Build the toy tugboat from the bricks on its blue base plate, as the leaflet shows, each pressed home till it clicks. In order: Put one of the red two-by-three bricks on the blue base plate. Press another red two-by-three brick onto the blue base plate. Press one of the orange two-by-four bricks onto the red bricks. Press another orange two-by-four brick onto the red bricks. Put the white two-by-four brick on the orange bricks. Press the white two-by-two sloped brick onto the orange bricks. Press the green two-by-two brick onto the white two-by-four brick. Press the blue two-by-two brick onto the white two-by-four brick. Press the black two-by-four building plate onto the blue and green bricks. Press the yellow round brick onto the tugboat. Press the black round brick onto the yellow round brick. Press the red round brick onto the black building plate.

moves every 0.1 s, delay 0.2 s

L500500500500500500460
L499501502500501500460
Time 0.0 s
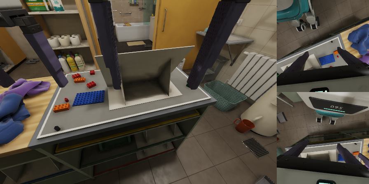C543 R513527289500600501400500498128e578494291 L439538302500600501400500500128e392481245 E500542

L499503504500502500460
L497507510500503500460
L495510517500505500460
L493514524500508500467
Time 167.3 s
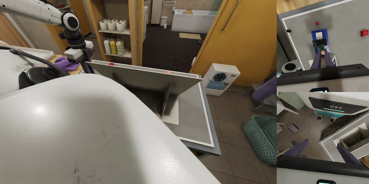C549 R556525259500600501441500581128e596492207 L438592363501600500533500594015e405490305 E554549

L500503500
L500505500
hold
hold
hold
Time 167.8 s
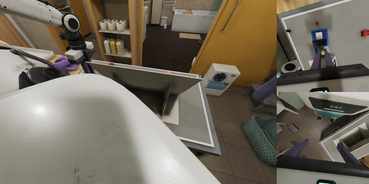C549 R556525259500600501441500581128e596492207 L438593363501600500533500594015e405490305 E554549

L501500501
L501501501
hold
L500501500
hold
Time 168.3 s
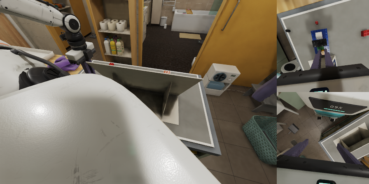C549 R556525259500600501441500581128e596492207 L438594363501600500533500594015e405490306 E554549

hold
hold
L500500499
hold
L500500500
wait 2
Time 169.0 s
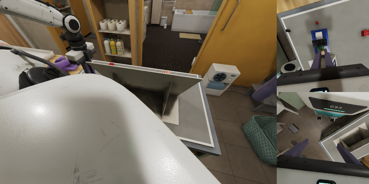C549 R556525259500600501441500581128e596492207 L438594363501600500533500594015e405490306 E554549

L500501500
hold
L500501500
L500502500
hold
L500502500
L500503500
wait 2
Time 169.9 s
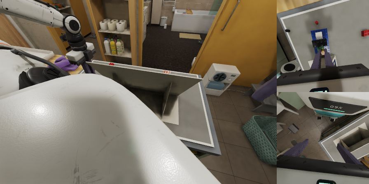C549 R556525259500600501441500581128e596492207 L438594363501600500533500594015e405490306 E554549

hold
L500502500
L500503500
L500504500
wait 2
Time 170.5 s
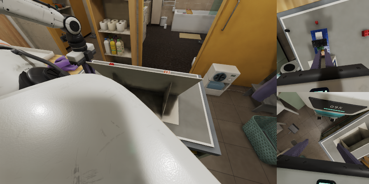C549 R556525259500600501441500581128e596492207 L438595364501600500533500594015e405491306 E554549

L500504500
L500505500
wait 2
L500504500
L500502500
L500501500
L500500500
L500499500
L500498500
hold
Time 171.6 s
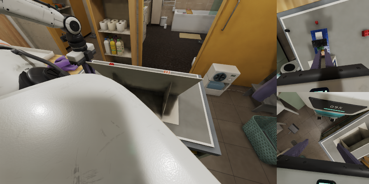C549 R556525259500600501441500581128e596492207 L438595363501600500533500594015e405491306 E554549

hold
hold
L500501500
L500502500500499500520e503497502
hold
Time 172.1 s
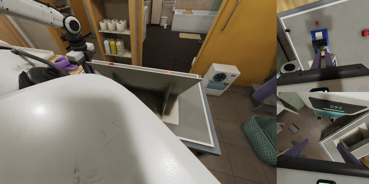C549 R556525259500600501441500581128e596492207 L438595363501600500533500594015e405491306 E554549

hold
hold
hold
hold
